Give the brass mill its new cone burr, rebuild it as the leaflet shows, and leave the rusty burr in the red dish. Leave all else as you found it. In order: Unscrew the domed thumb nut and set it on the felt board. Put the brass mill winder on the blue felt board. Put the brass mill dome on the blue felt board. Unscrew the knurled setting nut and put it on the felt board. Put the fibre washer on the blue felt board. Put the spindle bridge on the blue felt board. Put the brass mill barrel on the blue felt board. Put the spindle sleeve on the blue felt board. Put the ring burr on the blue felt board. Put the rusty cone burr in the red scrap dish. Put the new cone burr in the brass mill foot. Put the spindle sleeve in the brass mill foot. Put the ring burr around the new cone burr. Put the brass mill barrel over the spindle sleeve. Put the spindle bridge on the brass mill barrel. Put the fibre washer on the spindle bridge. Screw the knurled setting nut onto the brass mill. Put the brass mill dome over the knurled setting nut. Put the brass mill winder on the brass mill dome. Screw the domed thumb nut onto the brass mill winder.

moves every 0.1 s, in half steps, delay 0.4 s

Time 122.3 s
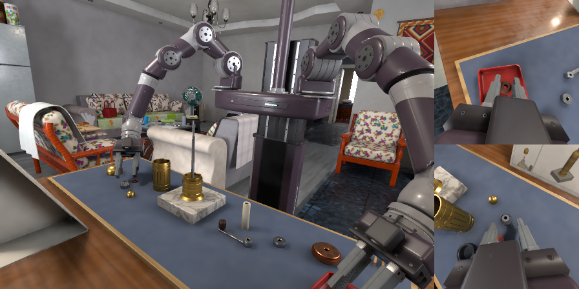C514 R426578421513571431402500482044e448479479 L549576315433571477467500594027e584484378

R497502501
R497502501500500500479 L499502506500500500517
hold
hold
hold
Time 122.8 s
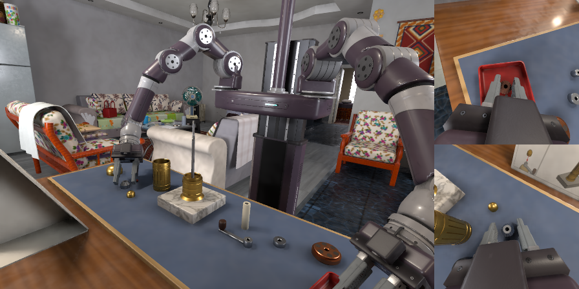C514 R427579417512571430402500482044e449481477 L549578315433570476467500594027e584487378

R499498502 L499494506
R499484502498500499492 L503480508
R499464502 L509462509
R504434500 L513444518
R514410496500498500500 L512436529500502500492
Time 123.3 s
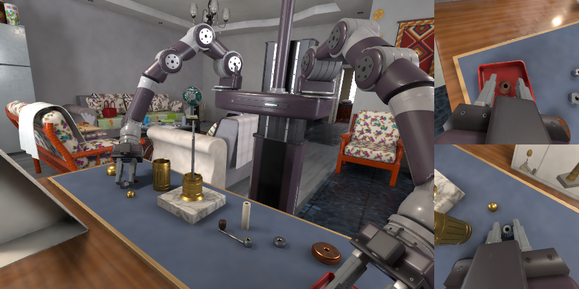C514 R427579417513571431402500482029e449481477 L549579315433570476467500594044e584487378

R533402488500496500500 L500452543500506500500
R552406482500492500500 L484478560500512500500
R561412478501492498500 L471500580500518500500
R562416476499492497500 L466510595500522500500
R565414475499492497500 L463514605502522501500
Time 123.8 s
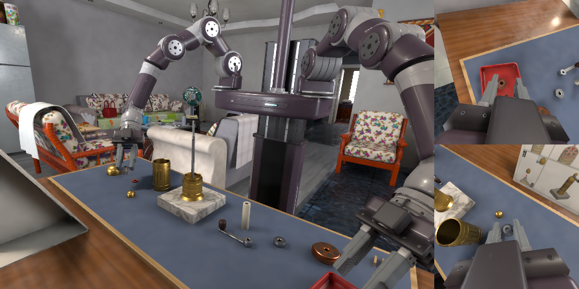C514 R429564416512571430402499482029e451469477 L552567318433571476467501594036e586475380

R568412475498492499500 L464516607502522501500
R571414472498492499500 L462514607500522500500
R572418470498490499500 L459514607500524500500
R575420469501490498500 L460516606502522501500
R578422469501490498500 L461518599502520501500
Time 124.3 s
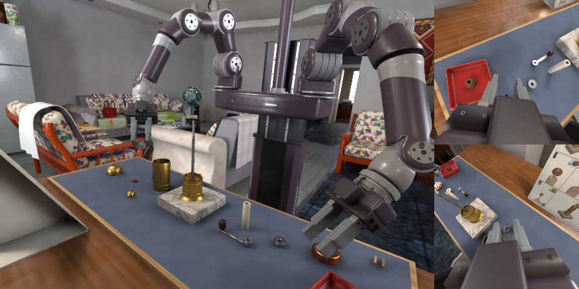C514 R447539409516571431403499477029e467443477 L544568343430571489484500599036e582467386

R580428468498490499500 L470514579500516500500
R583440467498492499500 L479508557500512500500
R587458467499492497500 L490502531
R587476467 L495502513
R564502477
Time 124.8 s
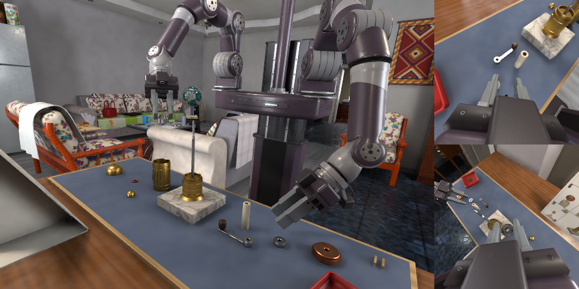C514 R467518401521571433405499470029e482428479 L535572367430571501502500600036e576466393

R536520487498496499500
R512520495
hold
hold
R500500504
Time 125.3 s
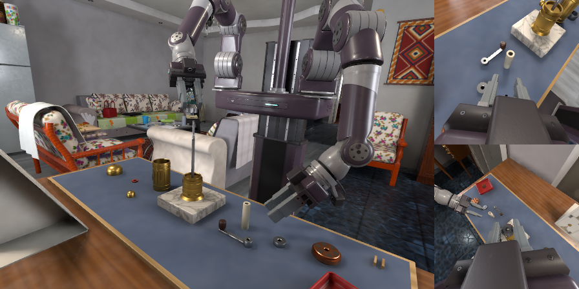C514 R485514394524571433406500466029e490425478 L534573371429571503505500600036e575466394

hold
hold
R498502504
hold
hold
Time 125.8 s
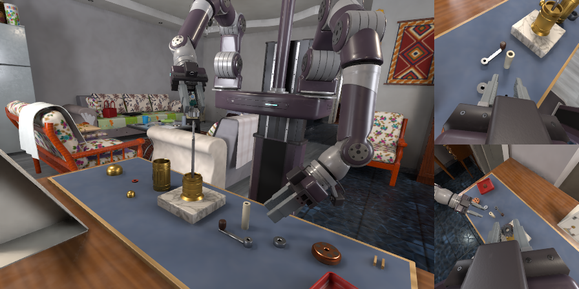C514 R485515393524570433406500465029e490426478 L533573371429571503505500600036e575466394

R498504504 L492502503
R498508504 L487504502
R496508503 L484504501
R496510503 L484504501
R498518504 L483504502
R499530502e502510474 L483506502
R498546504500502500500e498520470 L480506503
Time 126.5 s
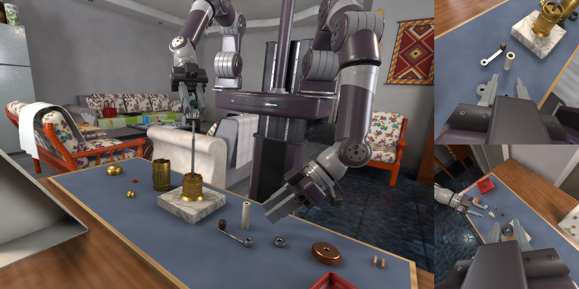C514 R485516393525570433406500465029e490427477 L532573371429571503505500600036e574467394

R496560503 L478510502
R496564503 L475512505
R498566504 L475508505
R498576504 L475510505
R498588504 L476510503
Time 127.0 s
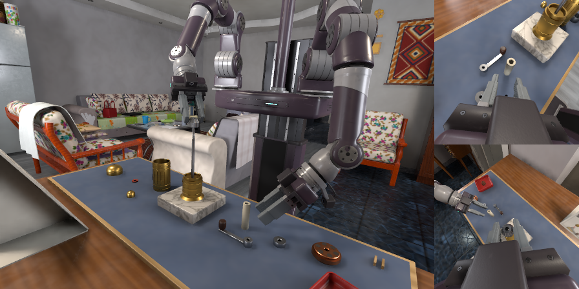C514 R485525393524571433406500466029e488432473 L527575370429571503505500600036e570469394

R498592504e503542481 L481508501e499514484
R498590504 L487504502
R499576502 L489504503
R497556501 L490502506
R497532501 L491502504
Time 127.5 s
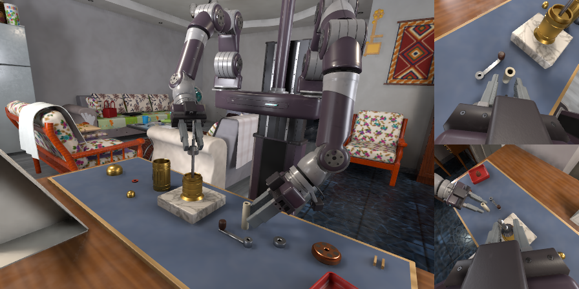C514 R485545394524571433406500466029e485447467 L521577371430571503505500600036e566471393

R498518499 L492502503
R498510499
L496502503
hold
R497506501500500500515 L497502501500500500478
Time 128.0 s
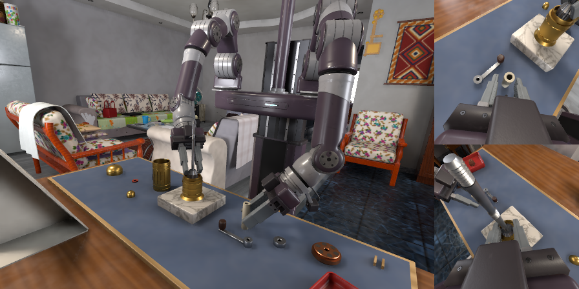C514 R485558394524571433406500466029e483458464 L519578371429571503505500600036e565472393

L499500502
hold
L498500504500500500495
R497500510 L497492501
R490490527 L497474501
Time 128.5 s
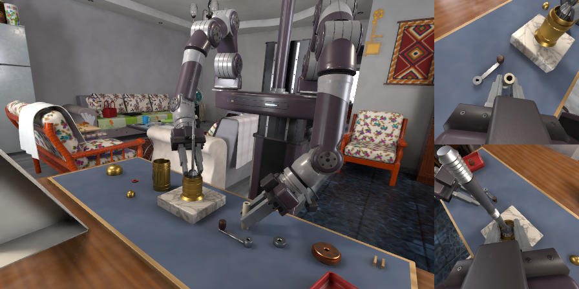C514 R485558394524570433406500466043e483458464 L519578371429571503505500600017e564472393

R479474552500500500514 L499446502
R468460578 L499418506
R456460592 L496398507
R444472593500502500500 L490390506500498500500
R435490590500504500500 L487390502
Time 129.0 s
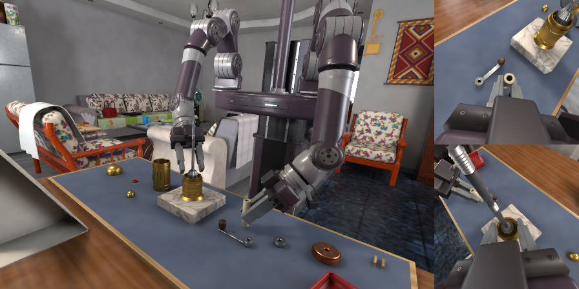C514 R483556398524571433406500466058e483455467 L519572370429571503504500600017e565466395

R431508588503504499500 L487392502502496501500
R431526588503504499500 L487392502502496501500
R433540584502506501500e449516523 L486392501502496501500e513460514
R437552582500506500500 L486390504500496500500
R440562579500506500500 L489388503500496500500
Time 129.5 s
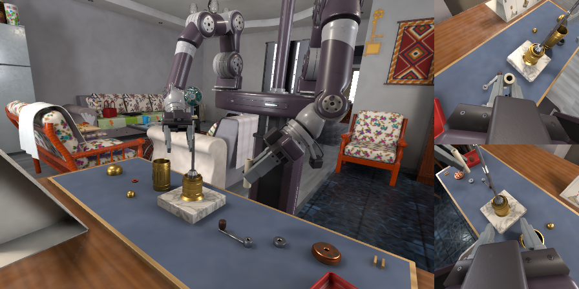C514 R470549419522570432405499468058e477447479 L518548371430571501502501600017e566447402

R444572577502506501500 L491402504500496500500
R448576572502506501500 L495428502
R455570560502506501500 L496458500
R465554545 L497484501
R478534529502504501500 L497498501
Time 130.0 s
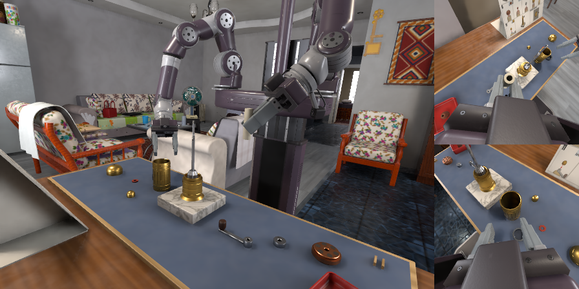C514 R453563442520570431404500473058e460458491 L515517371429571497497501600017e569424417

R488516514
hold
R496502503
hold
hold
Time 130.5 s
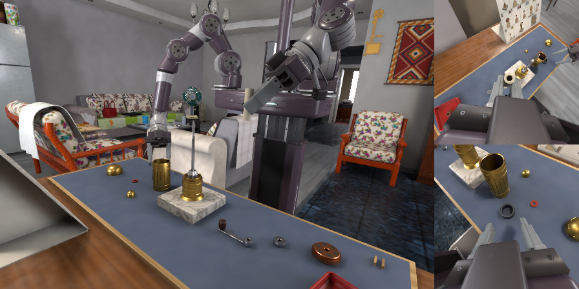C514 R446574451518570431403500476058e454468497 L515511371429571498497500600017e570421420

hold
hold
hold
R495504502 L496502503
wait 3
R499508484
R502516462
